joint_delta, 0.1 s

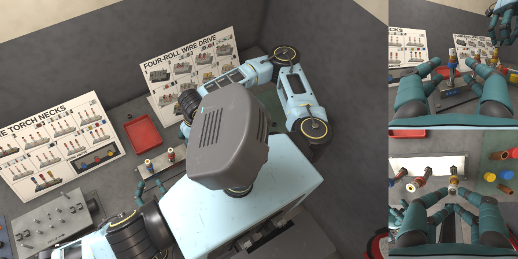R joints 84 32 -92 124 -98 89 4, 335 -53 184, 1 0 -100, -3 -100 0, 13, tips 18 -15 130, 19 14 130, -19 6 130, -19 -5 130. L joints 29 55 -121 112 -101 -91 -141, 290 151 120, 90 -38 22, -39 -92 0, 42, tips 19 29 131, 19 -30 132, -19 -29 131, -19 29 131. Torso joints 780. Base. Camera -88 165 1079, 45 -23 -86, -49 -87 -2

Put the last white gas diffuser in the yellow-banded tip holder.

R499503498501498499498487t500507497i500487494m500488494r500511494 L500500500500500500500499t500500500i500500500m500500500r500500500 B500500500
